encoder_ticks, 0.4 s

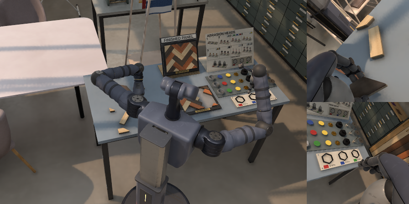R joints 79 36 -31 97 53 -115 33, 572 -254 361, 0 0 -100, 100 0 0, 96, tips 15 -12 123, 21 106 124, 4 106 125, -13 107 122, -28 104 102. L joints 80 80 -93 102 115 -99 -125, 335 407 64, 0 1 -100, 83 55 0, 30, tips 15 -22 124, 23 -68 125, 6 -68 125, -10 -40 58, -21 -40 53. Torso joints 694. Base. Camera -859 -387 1530, 61 34 -72, 52 -85 5
2950,2459,1693,3157,2648,738,2422,96,15,-12,123,21,106,124,4,106,125,-13,107,122,-28,104,102,2955,2961,985,3208,3361,922,624,30,15,-22,124,23,-68,125,6,-68,125,-10,-40,58,-21,-40,53,694,0,0,2048

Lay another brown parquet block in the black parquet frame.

2950,2459,1693,3157,2648,738,2421,96,15,-12,123,21,106,124,4,106,125,-13,107,122,-28,104,102,2939,2831,1020,3209,3421,1086,913,16,16,-40,120,23,-58,123,6,-61,123,-11,-41,56,-21,-41,52,694,0,0,2048
